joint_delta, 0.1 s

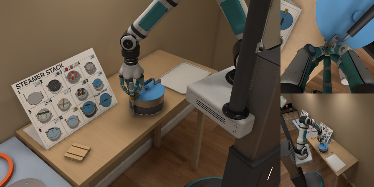R joints -45 22 117 0 41 -135, 386 330 1019, 0 0 -100, -100 -1 0, 11, tips 0 -14 147, 13 -4 146, 8 11 146, -8 11 147, -13 -5 147. Torso joints 774. Base. Camera -522 874 1763, 68 -44 -58, -55 -83 -2

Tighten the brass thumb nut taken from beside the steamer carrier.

R500499503500497265499t500500499i500500500m500500500r499500500l500500500 B500500500
